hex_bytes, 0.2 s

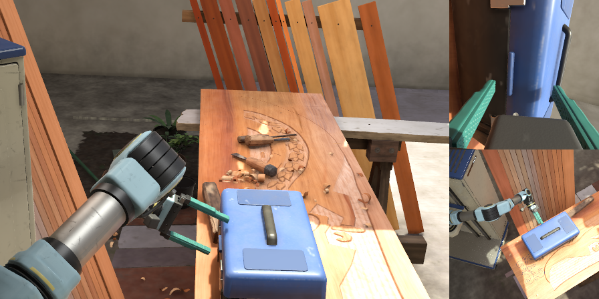R 14 732 1274, 91 42 2, 42 -91 1, 80. Camera 915, 2 38 92, 100 -5 0

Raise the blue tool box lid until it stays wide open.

7E282F8B0800800800000
